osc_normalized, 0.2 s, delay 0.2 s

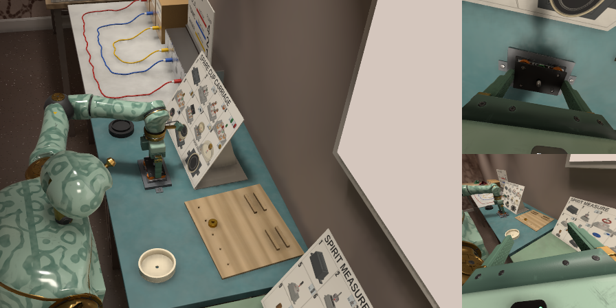R 262 -312 326, 68 70 -22, 73 -63 24, 110. L 445 458 47, 0 0 -100, -6 -100 0, 95. Base. Camera 87 -950 1347, 31 69 -65, 94 -34 8

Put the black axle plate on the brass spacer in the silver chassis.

[0.000, 0.000, 0.000, 0.000, 0.000, 0.000, -1.00, 0.003, -0.001, -0.005, 0.000, 0.000, 0.000, -0.98, 0.000, 0.000, 0.000]
